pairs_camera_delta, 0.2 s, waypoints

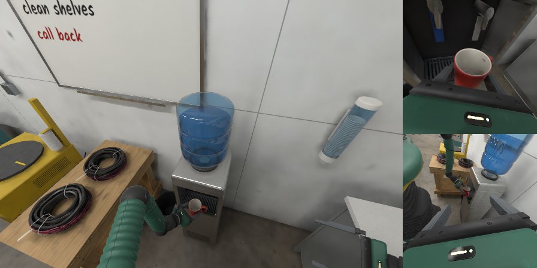R 373 344 505, -71 2 71, 33 -87 36, 110. L -37 459 978, 62 0 79, 70 46 -55, 77. Base. Head 9 40. Camera 1727, 0 -76 -65

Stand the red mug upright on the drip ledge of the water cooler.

R: position x=+0 y=+0 z=+0 rotation rx=+0.1 ry=+0.0 rz=+0.0 | L: position x=+11 y=-21 z=+29 rotation rx=+0.3 ry=+0.4 rz=+1.0 grip=-16 | base forward=+0 left=+0 turn_left=+0.0
